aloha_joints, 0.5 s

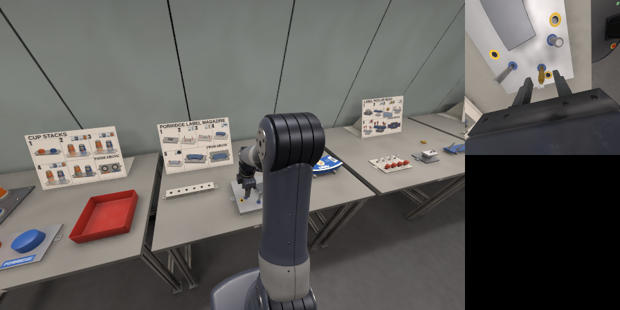R joints 7 31 97 0 52 -96, 469 -48 945, 0 0 -100, -100 1 0, 44. Torso joints 516. Base. Head -14 39. Camera 24 132 1553, 75 -19 -63, -25 -97 0
[0.117, 0.544, 1.687, -0.003, 0.905, -1.680, 0.40, 0.516, 0.000, 0.000, 0.000, -0.250, 0.680]

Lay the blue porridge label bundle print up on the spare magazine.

[0.119, 0.453, 1.629, -0.003, 1.054, -1.682, 0.44, 0.516, 0.000, 0.000, -0.001, -0.250, 0.680]
